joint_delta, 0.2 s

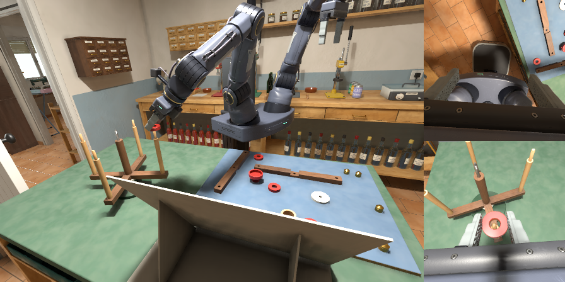R joints 1 30 -79 90 -25 55 -88, 149 -674 255, -58 -41 -70, -58 82 0, 38. L joints -46 27 2 59 -15 108 45, 378 -8 469, 0 0 -100, 0 -100 0, 110. Torso joints 592. Base. Camera 766 -880 459, -74 53 -42, 61 79 -7

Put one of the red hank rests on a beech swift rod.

R502515498507496487514462 B500500500
